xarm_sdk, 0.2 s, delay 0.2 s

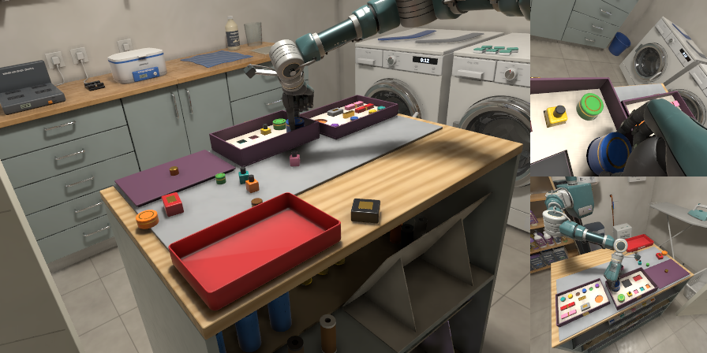R 667 -271 62, 0 -1 -100, 27 -96 1, 31, tips 15 14 125, 15 76 126, 6 45 63, -10 43 56, -22 42 51. Base. Camera 159 695 449, 49 -75 -45, -86 -50 -10
arm.set_servo_cartesian([667.4, -271.4, 61.9, 179.5, 0.2, 15.4])
arm.set_gripper_position(273)
arm.move_thumb(15.1, 14.4, 124.7)
arm.move_index(14.7, 75.5, 125.8)
arm.move_middle(6.2, 45.1, 62.8)
arm.move_ring(-9.9, 43.3, 55.5)
arm.move_little(-21.8, 41.8, 50.6)
base.move(0.0, 0.0, 0.0)

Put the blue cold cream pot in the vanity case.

arm.set_servo_cartesian([669.0, -273.1, 60.4, 183.0, 2.9, 15.5])
arm.set_gripper_position(139)
arm.move_thumb(15.9, 26.8, 123.4)
arm.move_index(16.0, 63.4, 124.0)
arm.move_middle(6.2, 45.1, 62.7)
arm.move_ring(-10.0, 43.6, 55.4)
arm.move_little(-21.4, 41.8, 50.5)
base.move(0.0, 0.1, 0.0)
